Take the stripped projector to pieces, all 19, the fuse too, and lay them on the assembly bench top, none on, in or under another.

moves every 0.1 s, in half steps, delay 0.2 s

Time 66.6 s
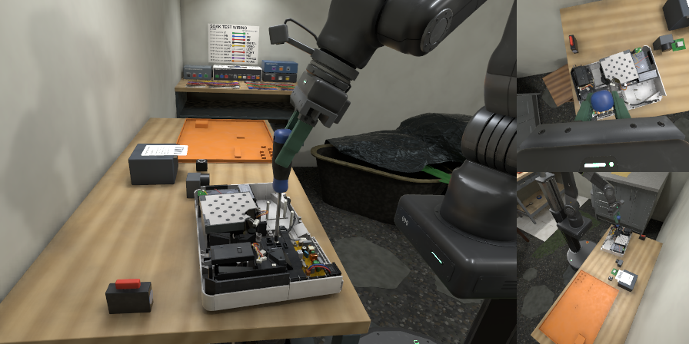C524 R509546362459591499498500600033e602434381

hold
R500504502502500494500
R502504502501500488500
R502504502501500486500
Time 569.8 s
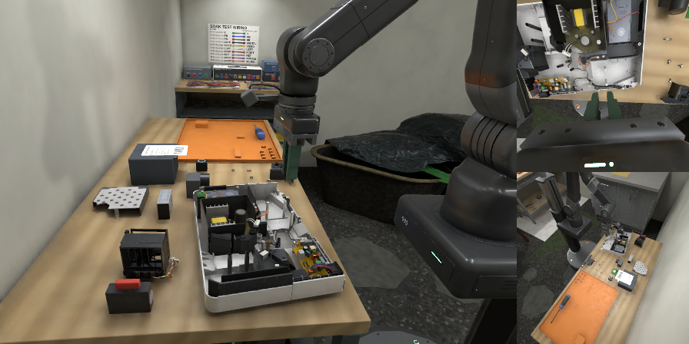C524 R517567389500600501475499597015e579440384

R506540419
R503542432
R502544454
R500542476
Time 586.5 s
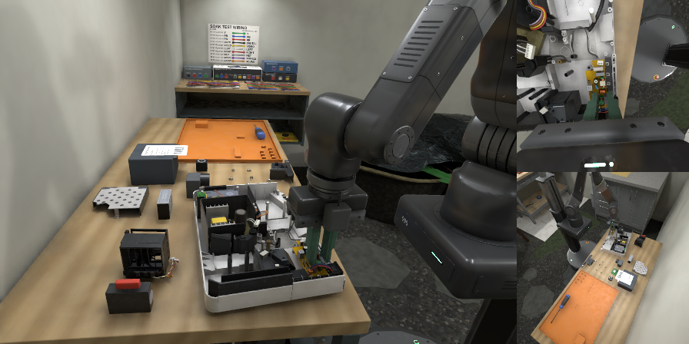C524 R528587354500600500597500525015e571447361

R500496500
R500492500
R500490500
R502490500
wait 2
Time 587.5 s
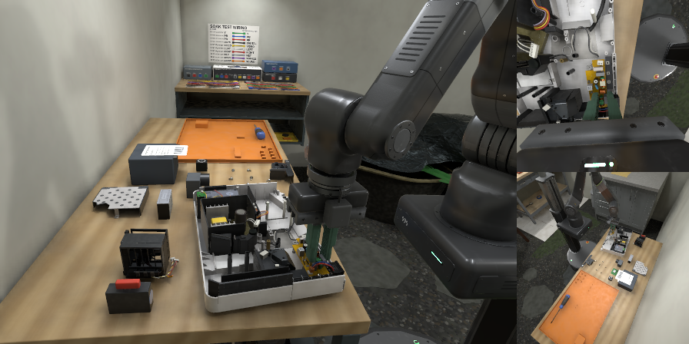C524 R527586354500600500597500525015e572446362

R506504502
R504504502
hold
hold
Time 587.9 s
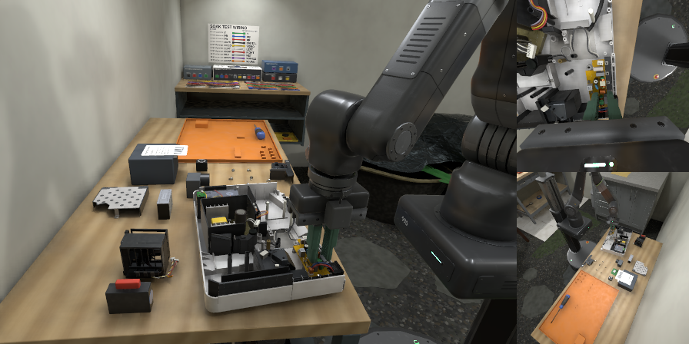C524 R528586354500600500597500525015e572446362

hold
R502500502
R502502502
hold
hold
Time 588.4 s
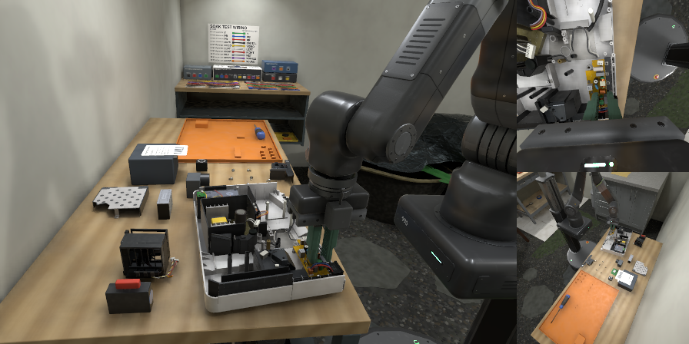C524 R528587354500600500597500525015e572447362

hold
R502500500500500500515
R502500500500500500509
hold
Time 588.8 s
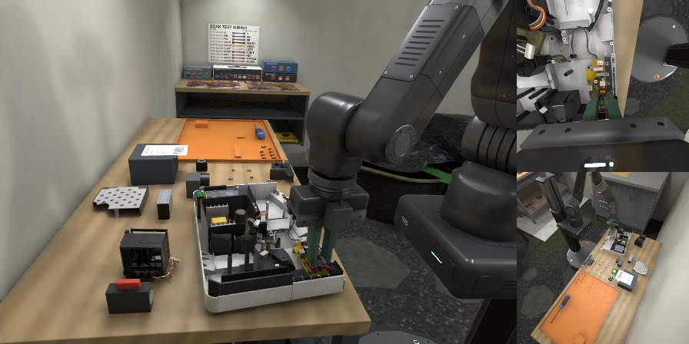C524 R528587354500600500597500525015e572447362

hold
R500498502
hold
hold
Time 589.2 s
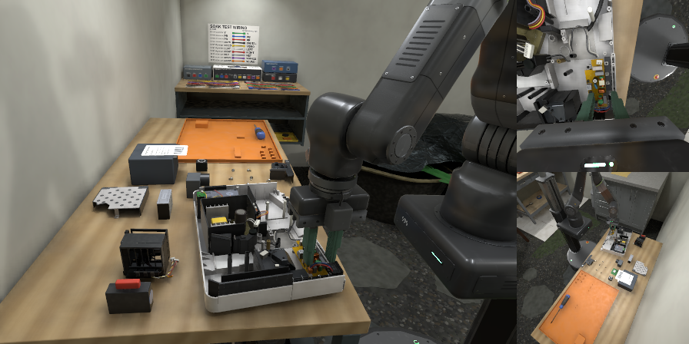C524 R528587354500600500597500525030e572447361

hold
R502484500
R502472502500498500500
R504472502500490500504
R508482499500482500500
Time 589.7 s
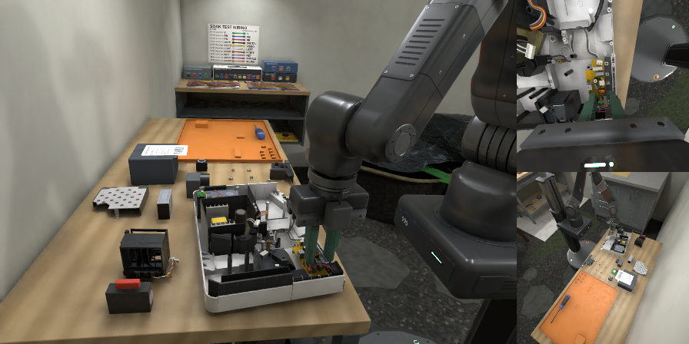C524 R528586354500600500597500525024e573446362

R510490497500474500500
R510494499500468500503
R508496497500464500500
R508498497500464500500
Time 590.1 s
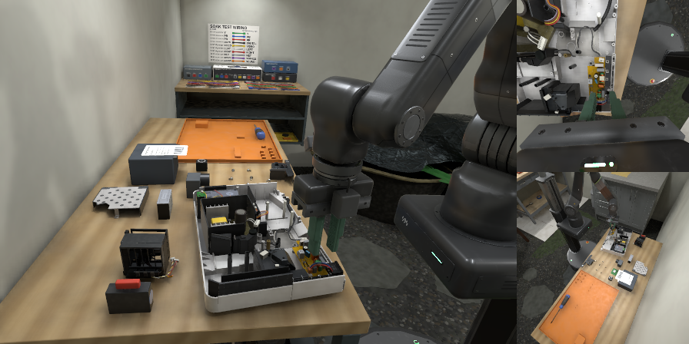C524 R529582354500600500594500534024e577444364

R506498498500466500500
R506498500500466500500
R508498499500464500500
R510498497500464500505
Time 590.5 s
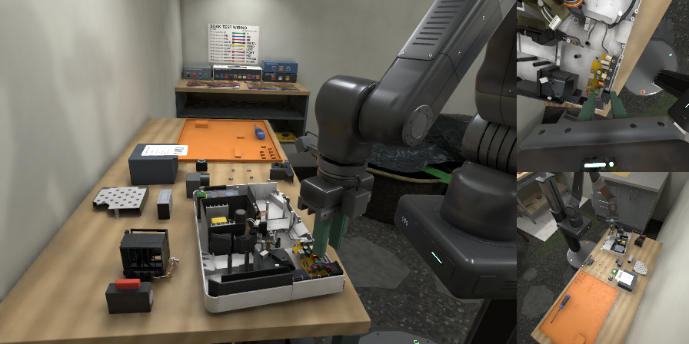C524 R530581353500600500581500558027e578443364

R510498497500466500500
R508500499500466500503
R506500500500466500500
R506500500500466500500
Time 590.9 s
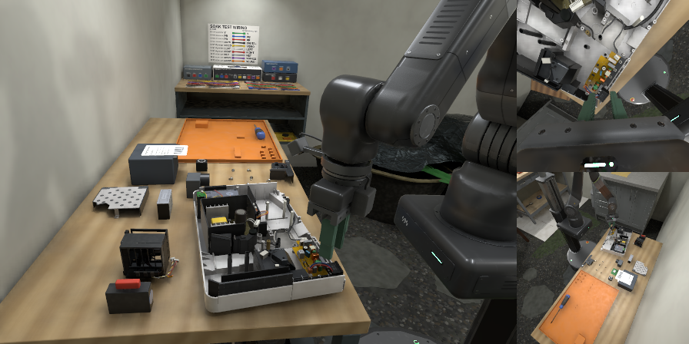C524 R532581353500600500560500580027e579443364

R508500499500466500500
R506500500500464500500
R506500500500464500500
R508500497500466500500
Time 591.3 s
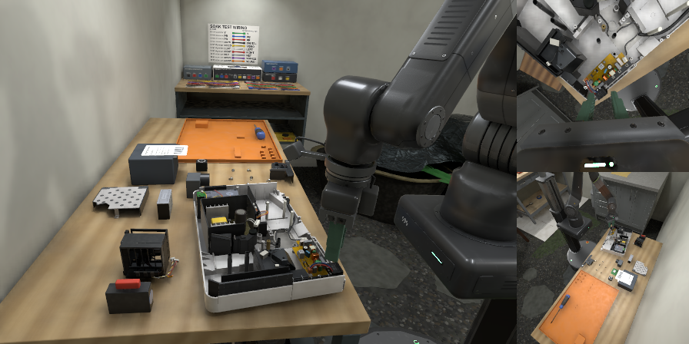C524 R533581352500600500541500591030e579443364

R508498497500466500500
R508498497500466500505
R508500497500466500500
R508502499500466500500
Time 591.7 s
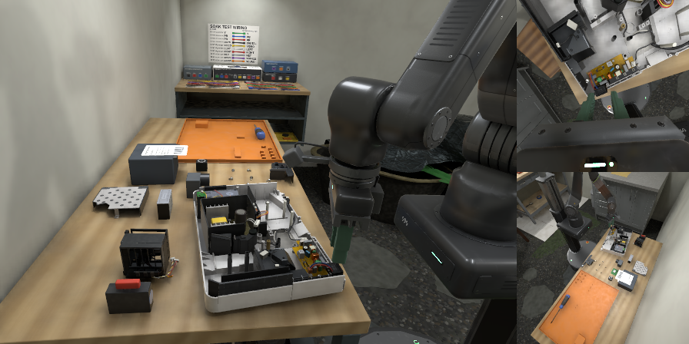C524 R534581352500600500511500599030e580443363

R508506499500468500496
R508508499500472500500
R506516500500484500500
R504520500
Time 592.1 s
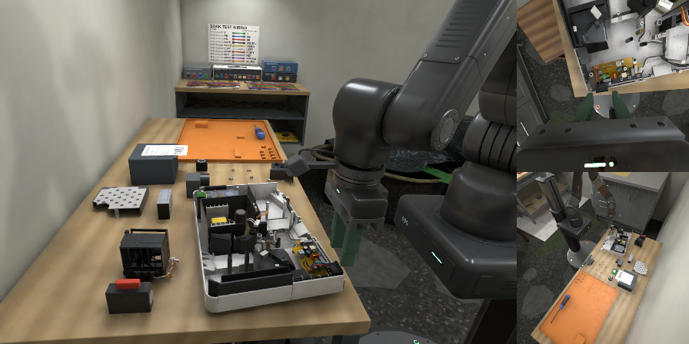C524 R536582351500600500486500599035e580443363

R502514500
hold
hold
R502506504
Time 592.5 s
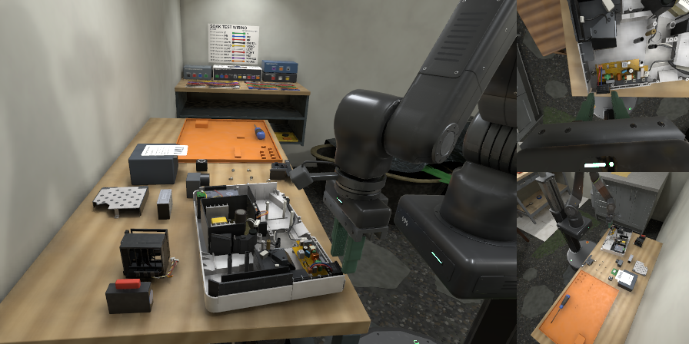C524 R537585351500600500478500598031e578444361

R504512504500500500500
R504516506
R504520506
R504522504
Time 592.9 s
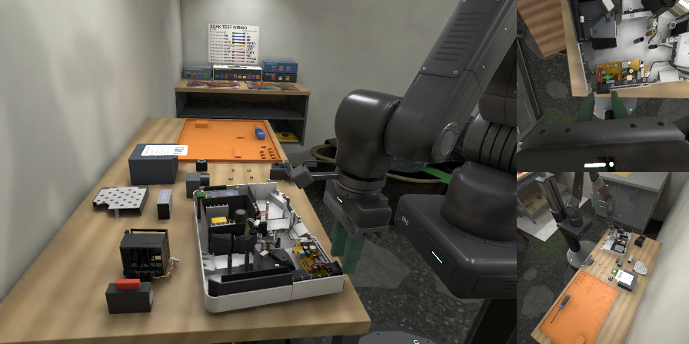C524 R537585351499600499478501598031e578444361

R502524504
hold
hold
R502510504
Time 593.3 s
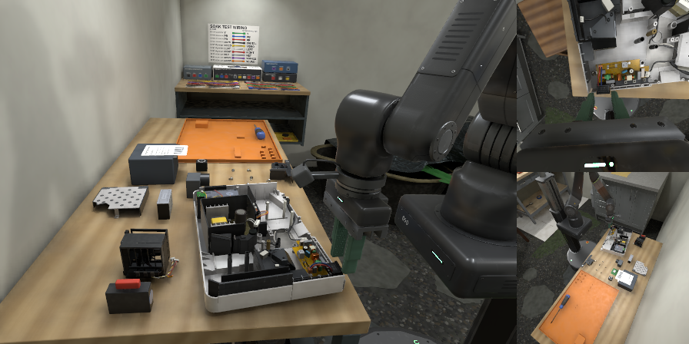C524 R537585351499600497478502598031e578444361

R502498502
R506496504506496498500
R508496505504490500500
R504500506
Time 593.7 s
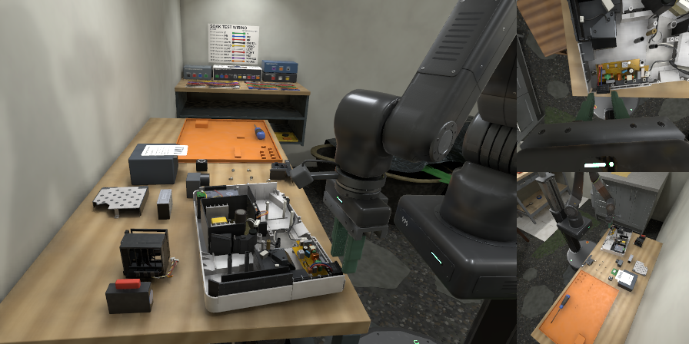C524 R537585351500600499478501598031e578444361

R502502504500498500500
R500504502
R500506502
hold
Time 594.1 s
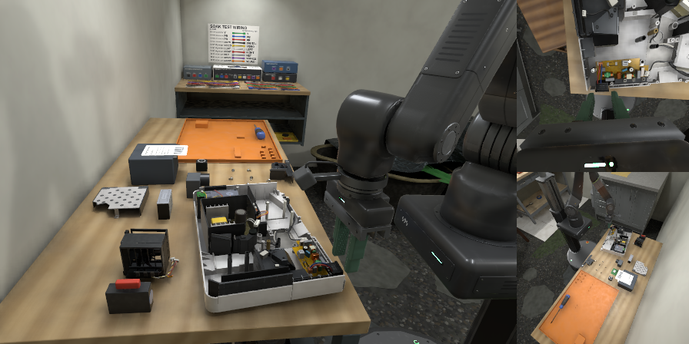C524 R538585351500600500474500597031e579444361

hold
hold
R502502502
R502504500
R500506500
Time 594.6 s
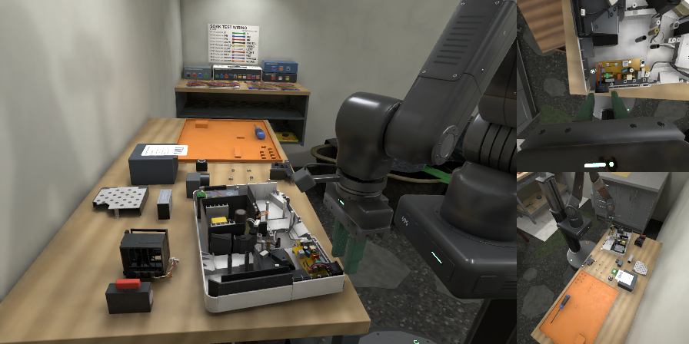C524 R538586352500600500474500597031e578444361

R500506500
R500504500
hold
hold
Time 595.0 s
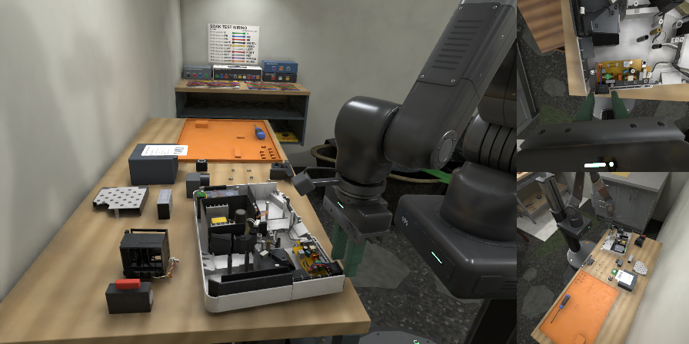C524 R538587351500600500474500597031e577445360

R500502500
R500504500
hold
hold
hold
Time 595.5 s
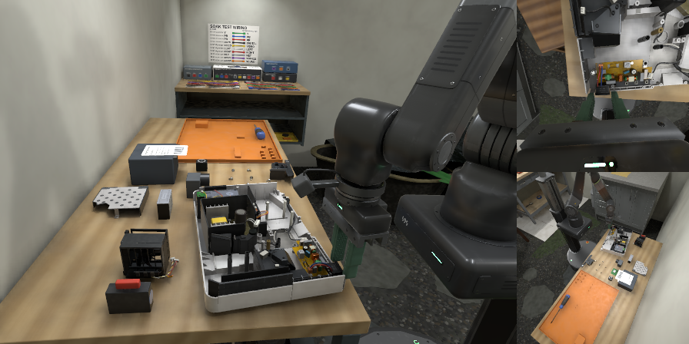C524 R537588351500600500474500597031e576446359

R502500502500500500495
hold
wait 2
R500498500500500500495
hold
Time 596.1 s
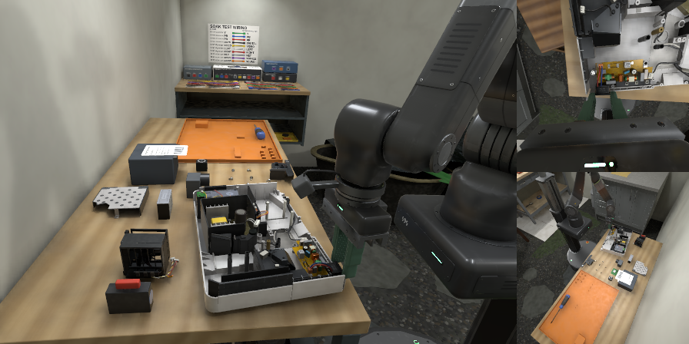C524 R537588351500600500474500597027e576446359

hold
R502500502
R502500502500500500505
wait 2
R500496502
R500494502
R502490500
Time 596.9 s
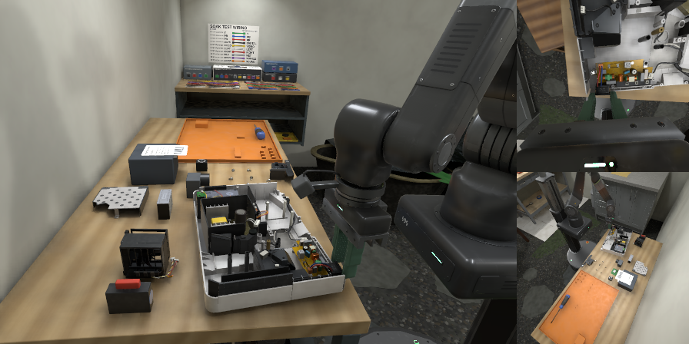C524 R537588351500600500474500597026e576446359

R502488500
R500488502
R500490502
hold
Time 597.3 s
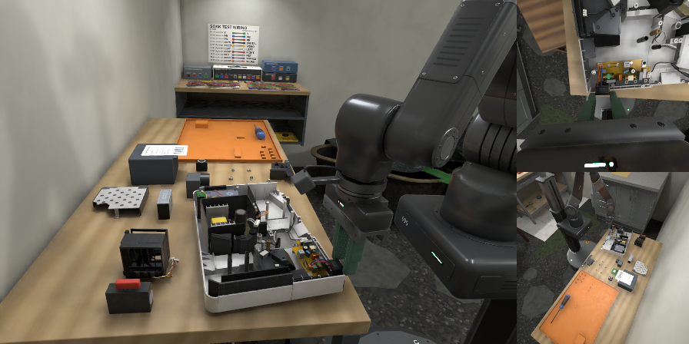C524 R537586351500600500474500597026e577445360

hold
hold
R502480502
R502460504
R501442510
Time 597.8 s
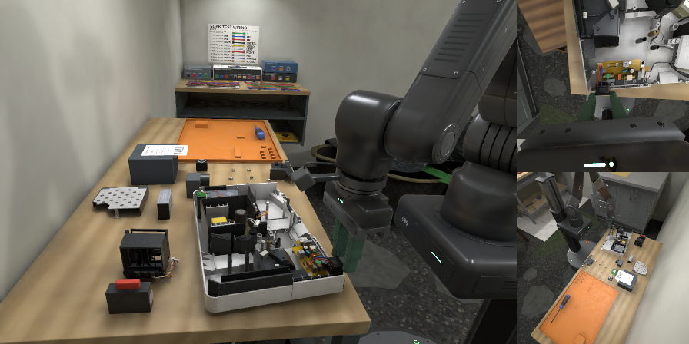C524 R537585351500600500474500597026e578444361

R496436520
R487450545
R479472570500502500500
R475486586
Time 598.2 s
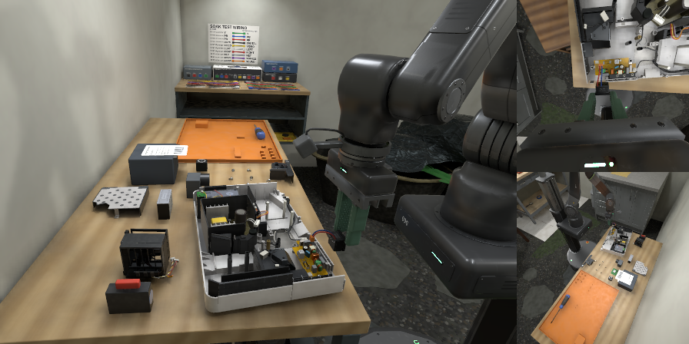C524 R536572354500600500474500597026e587439368

R473494592502504500500
R473500594
R473502592502504502500
R473498590502506502500
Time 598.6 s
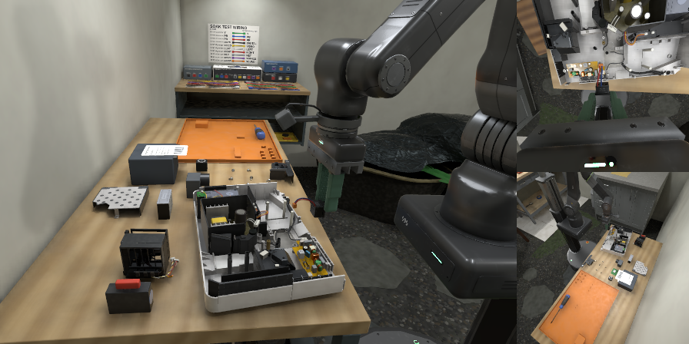C524 R532570370500600499476501597026e587438376

R475494590
R475496590500504500500
R475500590500504500500
R477504590502504500500
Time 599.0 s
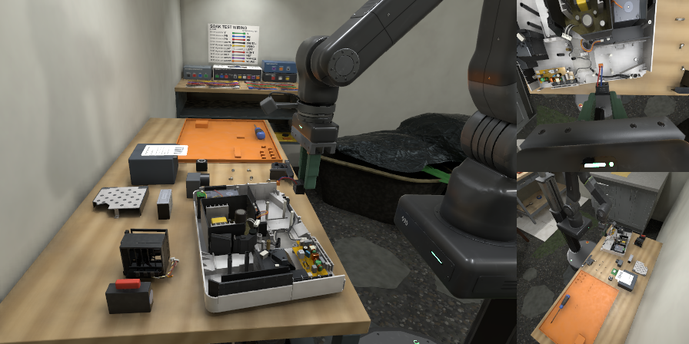C524 R525569393500600499479501598026e583439383

R481506588502504500500
R483506588502506500500
R485508587
R486524581502502500500
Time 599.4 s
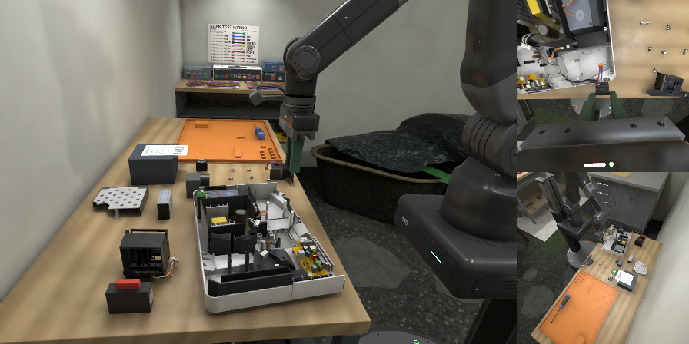C524 R520570412500600499483501598026e577441391

R487544571502502502500
R494558547
R500562522
R502558504
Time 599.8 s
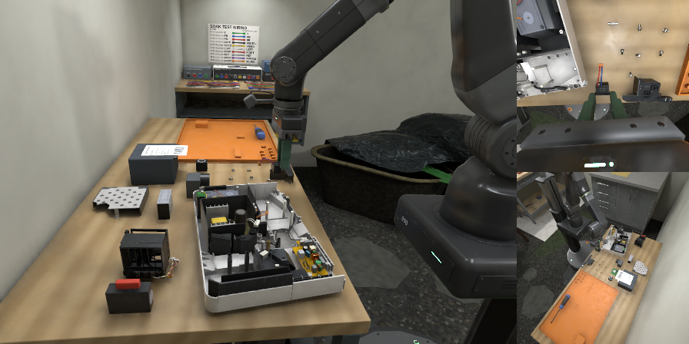C524 R517576428500600499485501599026e568445400

R502548498500500500500
R502534498
R504522500
R504510500
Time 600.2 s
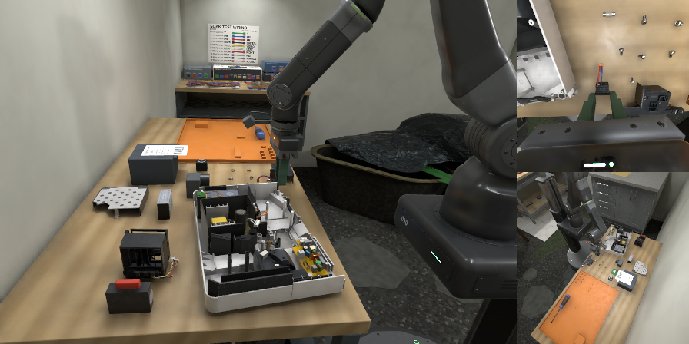C524 R516589430500600500485500599026e558451403

hold
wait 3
R502498498
R502498496
hold
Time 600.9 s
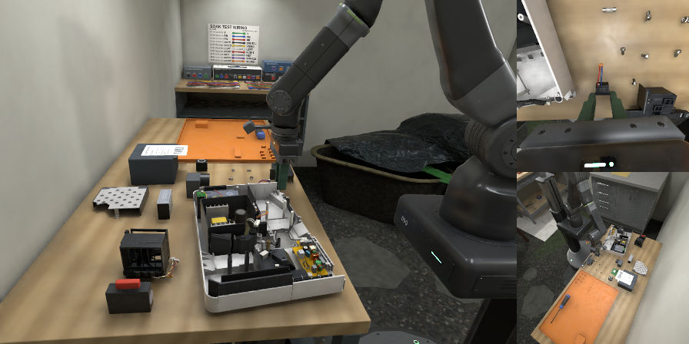C524 R517591431500600500485500599026e556453404

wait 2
R502500500
R500500500
R500500500
hold
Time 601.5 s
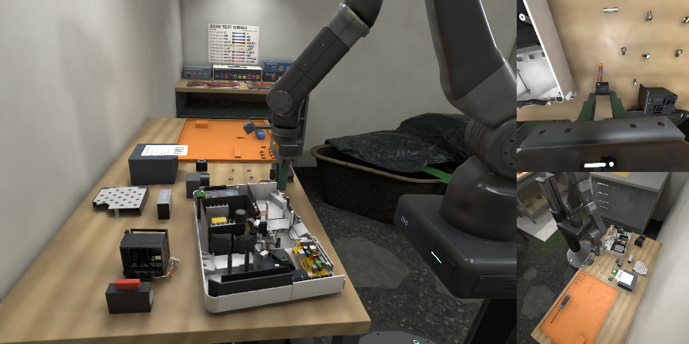C524 R517592430500600500485500599026e556453404

hold
R502500500
R502502498
hold
hold
R502502498500500500514
R502502498500500500508
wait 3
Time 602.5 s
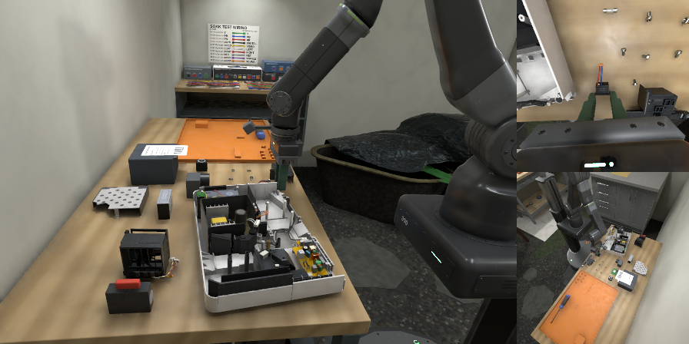C524 R516592430500600500485500599026e556453404

hold
hold
hold
R502480502
R502460502
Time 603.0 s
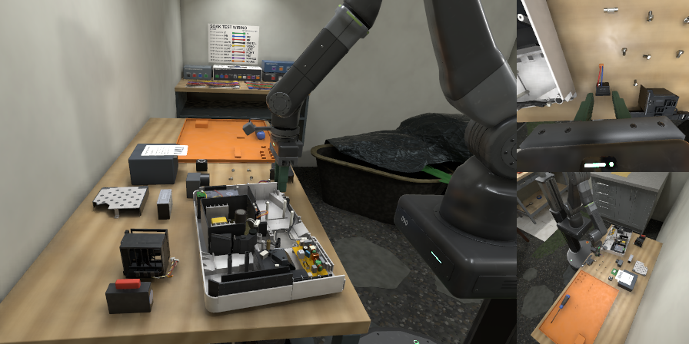C524 R516592430500600500485500599034e555454404

R504440500
R504432494500502500500
R503436482500514500500
R504446468500526500500
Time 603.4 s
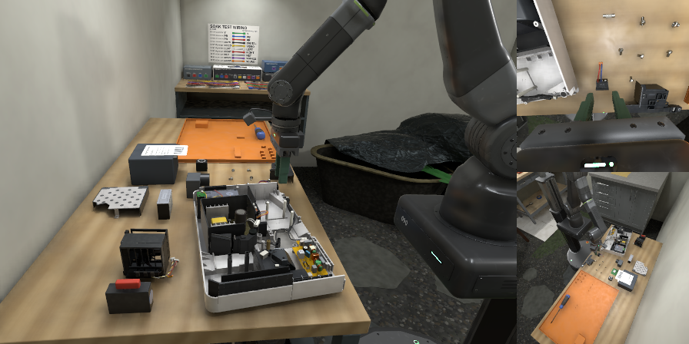C524 R517585430500600500485500599034e561449403

R506460453500532500500
R508476445500534500500
R507488441500534498500
R509496441500534498497
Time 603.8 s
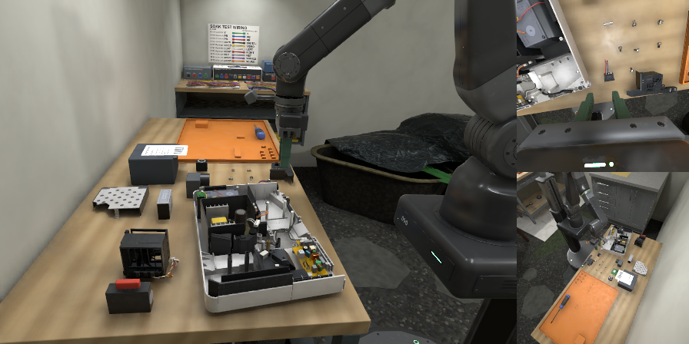C524 R517573424500600500501500600034e571443397

R507494441498534500500
R507490439498534502495
R509494439500534500505
R509498441500534500500
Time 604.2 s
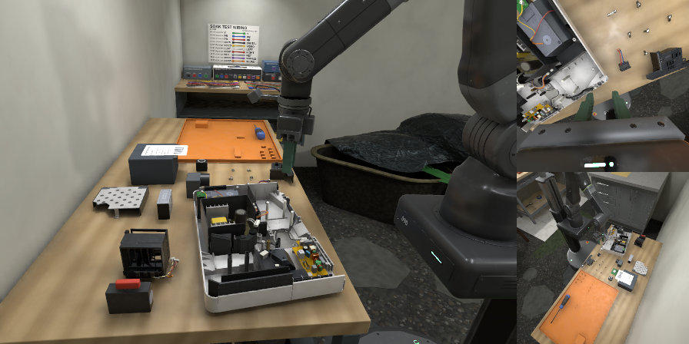C524 R519571411500600500527500596034e575441391

R509498441498534500500
R507498441498534500496
R507498441500534500500
R509498441500534500495
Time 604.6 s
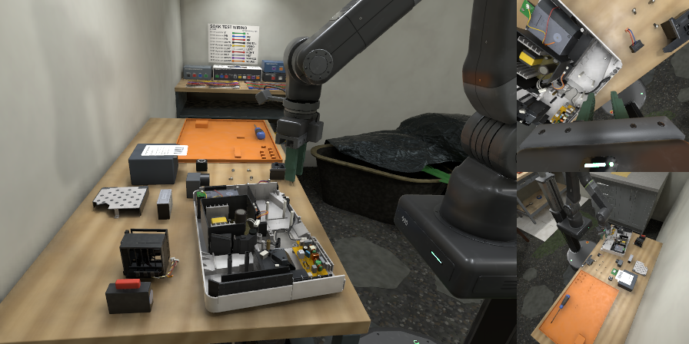C524 R520570398500600500551500586029e578440386

R509498441498534500505
R507498441498534500500
R509500441500534500500
R511502441500534500500
